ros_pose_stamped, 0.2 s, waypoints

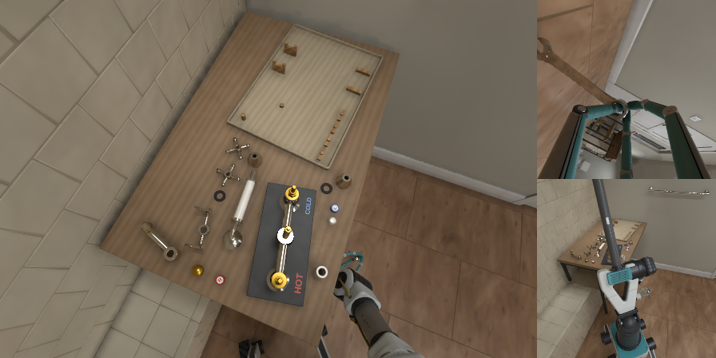R 449 -455 211, 20 -98 -5, 1 -5 100, 0, tips 0 -5 199, 6 4 200, -6 4 200. Base. Camera 503 -21 1443, 34 -11 -93, -30 -95 0
pose: {position: {x: 0.4491, y: -0.4549, z: 0.2109}, orientation: {x: 0.721, y: 0.070, z: 0.069, w: 0.686}}
gripper: {position: 0.0000}
thumb: {thumb_x: 0.0000, thumb_y: -0.0048, thumb_z: 0.1993}
index: {index_x: 0.0059, index_y: 0.0039, index_z: 0.2002}
middle: {middle_x: -0.0063, middle_y: 0.0037, middle_z: 0.1998}
base: {forward: 0.0000, left: 0.0000, turn_left: 0.000}

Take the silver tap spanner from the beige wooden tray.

pose: {position: {x: 0.4533, y: -0.4792, z: 0.2126}, orientation: {x: 0.751, y: 0.073, z: 0.065, w: 0.653}}
thumb: {thumb_x: 0.0000, thumb_y: -0.0018, thumb_z: 0.1983}
index: {index_x: 0.0009, index_y: 0.0009, index_z: 0.1982}
middle: {middle_x: -0.0023, middle_y: 0.0007, middle_z: 0.1978}
base: {forward: 0.0000, left: 0.0001, turn_left: 0.000}
